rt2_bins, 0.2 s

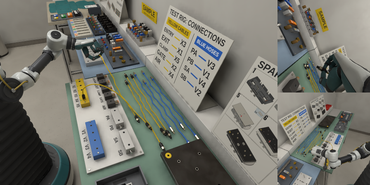R 419 -452 990, 5 -66 -75, 81 -41 42, 1, tips 18 35 106, 18 57 108, 7 45 63, -10 43 56, -22 42 51. Base. Camera -312 -964 1480, 71 29 -64, 38 -92 0

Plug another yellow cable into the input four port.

0 90 129 130 95 149 129 255 128 129 127 128 127 127 128 128 128 128 128 128 128 128 128 128 128 128
